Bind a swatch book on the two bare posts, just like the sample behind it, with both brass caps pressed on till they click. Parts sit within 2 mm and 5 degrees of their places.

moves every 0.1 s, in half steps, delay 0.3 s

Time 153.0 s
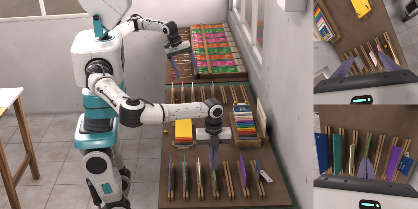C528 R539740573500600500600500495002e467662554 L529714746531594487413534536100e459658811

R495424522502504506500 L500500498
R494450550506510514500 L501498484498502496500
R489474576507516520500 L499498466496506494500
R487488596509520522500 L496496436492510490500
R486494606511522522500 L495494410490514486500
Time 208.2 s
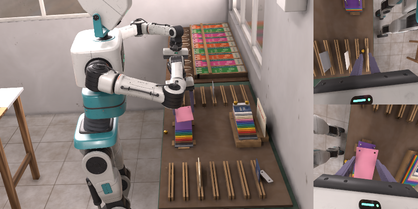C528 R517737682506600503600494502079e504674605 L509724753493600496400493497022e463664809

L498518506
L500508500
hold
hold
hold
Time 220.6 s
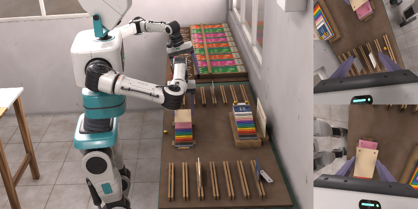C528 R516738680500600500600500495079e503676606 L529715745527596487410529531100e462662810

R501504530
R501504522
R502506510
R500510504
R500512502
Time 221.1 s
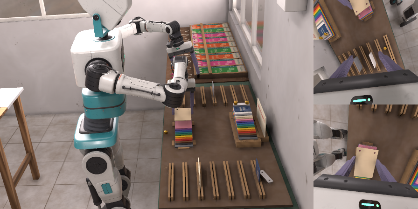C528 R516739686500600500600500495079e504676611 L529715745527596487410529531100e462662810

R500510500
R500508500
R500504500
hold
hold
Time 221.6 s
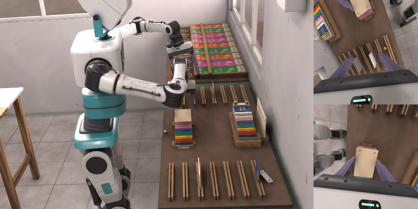C528 R516742687500600500600500495079e504677612 L529715745527596487410529531100e462662810

R500514500
R500528500
R500528500
R500518500500500500521
R500508500
R500502500
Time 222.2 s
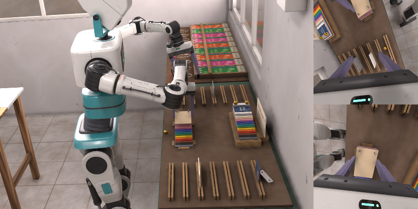C528 R516745687500600500600500495079e504679613 L529715745527596487410529531100e462662810

hold
hold
hold
R500482500
R500462496
R501448480
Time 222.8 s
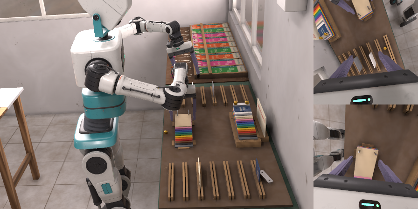C528 R516748687500600500600500495100e503680613 L529715745527596487410529531100e462662810

R501444462
R504458432
R505478410
R507488400
R508492396
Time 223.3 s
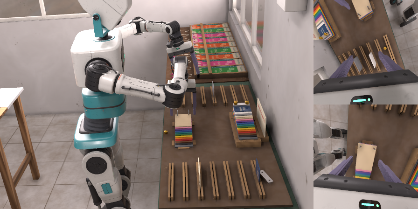C528 R516737682500600500600500495100e504675608 L529715745527595487410529531100e462662810

R506492396
R506492396
R506492396
R506492396
R508492396
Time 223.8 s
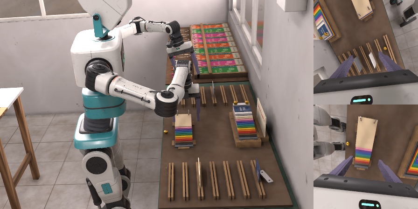C528 R518733655500600501600500495100e496672583 L529715745527595487410529531100e462662810

R508492396
R508492396
R506490396
R506492396
R508492396498500500460
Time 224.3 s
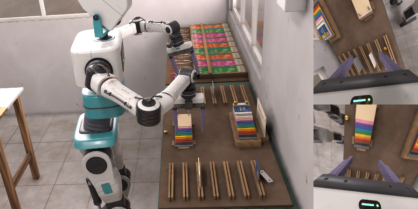C528 R521731626500600501600500495100e479668563 L529715745527595487410529531100e462662810

R508492396498502500460
R506492396498502500460
R506492396
R507492398500500500460
R507498412500500500462
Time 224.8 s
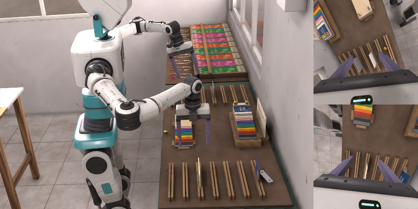C528 R523728597500600500600500495099e463664551 L529715745527595487410529531100e462662810

R504506430
R503514458
R501520482
R500514494
R500506500
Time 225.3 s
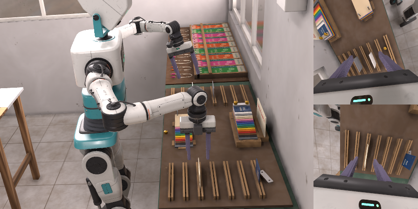C528 R525727571500600501600500495060e453661547 L529715745527595487410529531100e462662810

hold
hold
R500500500
hold
hold
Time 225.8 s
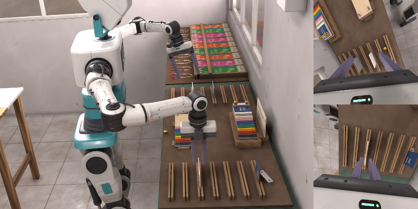C528 R525730569500600500600500495022e453662547 L529715745527596487410529531100e462662810

hold
R500510492
R499522484
R499538484
R498548490
R500540496
R500526498
R500512500
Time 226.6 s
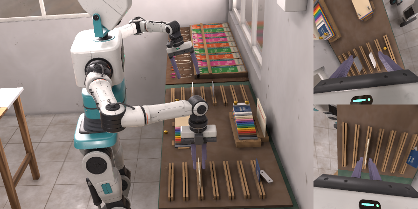C528 R524735566500600500600500495022e452662547 L529715745527596487410529531100e462662810

hold
hold
R500500500500500500478
R500500500
hold
hold
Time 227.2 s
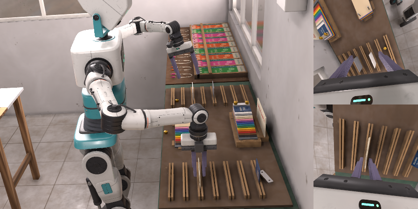C528 R524742566500600500600500495022e452664547 L529715745527596487410529531100e462662810

hold
hold
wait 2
R500484500
R500464500
R500438500
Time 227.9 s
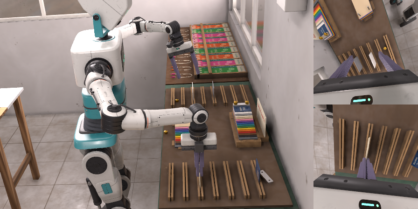C528 R524742566500600500600500495002e452664547 L529715745527596487410529531100e462662810

R500416502
R500414508500502502500
R499426522502504506500
R502450550504508512500e538494511
R503472576507514516500 L500500494500500498500
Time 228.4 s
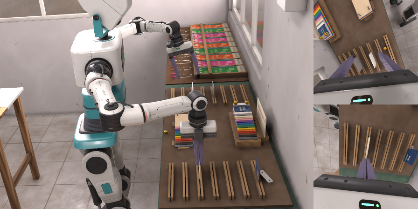C528 R525726566500600500600500494002e452661547 L529715745527596487410529531100e462662810

R503486596509518520500 L499498474498504494500
R500494604509520522500 L498496450494508490500
R502496608509520522500 L495494422492514486500
R502496608511520522500 L495492402491518482500
R502496608511522524500 L494490392489518480500
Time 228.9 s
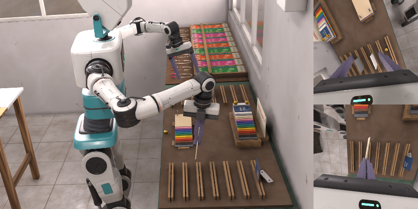C528 R525716585486599507597515483002e463661551 L529714741529594485411533532100e463662809

R502496608511522522500 L494490392489518480500e539508471
R504496610511520522500e550506546 L492490392489518480500
R504496610511520522500 L492488390487520480500
R504494608511520522500 L492490392487520480500
R504494608511522522500 L492490394489518480500
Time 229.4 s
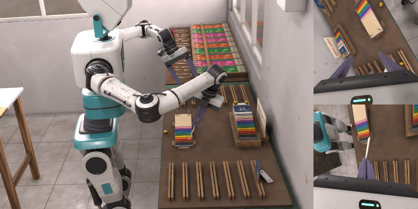C528 R525715616467592520586538466002e481664564 L528712713542586471425551542100e472665803

R504494610511522522500 L493492402491516482500
R504494608511520520500 L497496418490514486500
R504494604511520520500 L506506444492508490500
R505494594509518518500 L509514468496504494500
R506496568508514514500 L509512484
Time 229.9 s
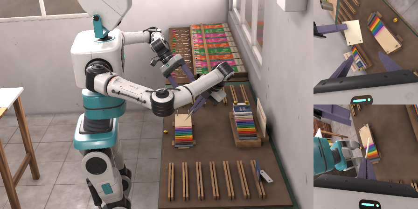C528 R526713646453580537567560456002e494667579 L526710684551574455444568548100e485671789

R503496540504508508500 L506508492
R501498516502504502500 L504504496
hold
hold
L506510494
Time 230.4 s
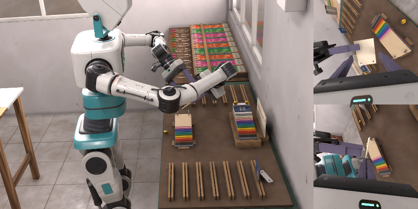C528 R526712665448571547552570452002e500671591 L528712677552571452448571548100e488675783

L512520488
R500500500 L512520488
L510514490
hold
hold
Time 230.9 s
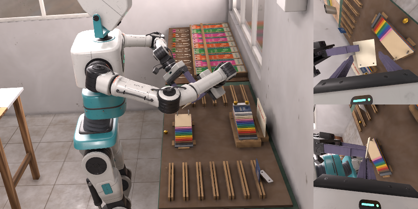C528 R527712665448571548552570452002e500671591 L530715675552571452448571548100e488676782

L500500500500500500469
hold
hold
hold
hold
hold
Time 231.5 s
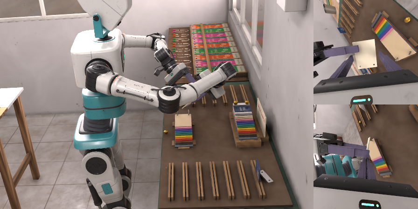C528 R526712665448571548552570452002e500671591 L531716674552571452448571548090e489677781

hold
hold
R500500500500500500520
hold
hold
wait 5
